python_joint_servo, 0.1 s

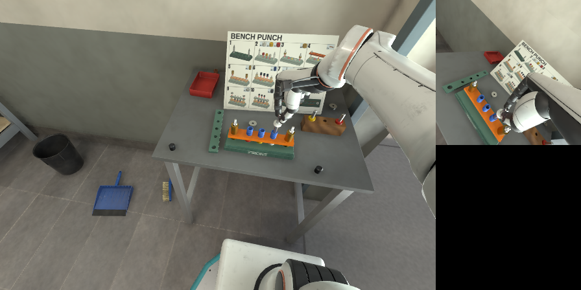R joints 1 -18 121 7 51 -47, 515 67 166, 2 1 -100, 93 38 2, 0, tips 21 52 176, 23 80 178, 9 64 89, -14 60 80, -31 60 72. Torso joints 376. Base. Camera 15 171 597, 62 12 -78, 19 -98 0
arm.servo_j([0.016, -0.320, 2.109, 0.125, 0.888, -0.819])
arm.gripper.move(0.000)
arm.move_thumb(0.021, 0.052, 0.176)
arm.move_index(0.023, 0.080, 0.178)
arm.move_middle(0.009, 0.064, 0.089)
arm.move_ring(-0.014, 0.060, 0.080)
arm.move_little(-0.031, 0.060, 0.072)
torso.move(0.376)
base.move(0.000, 0.000, 0.000)

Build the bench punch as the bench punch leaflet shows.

arm.servo_j([0.015, -0.321, 2.123, 0.135, 0.871, -0.821])
arm.move_thumb(0.023, 0.062, 0.173)
arm.move_index(0.024, 0.071, 0.175)
arm.move_ring(-0.015, 0.061, 0.079)
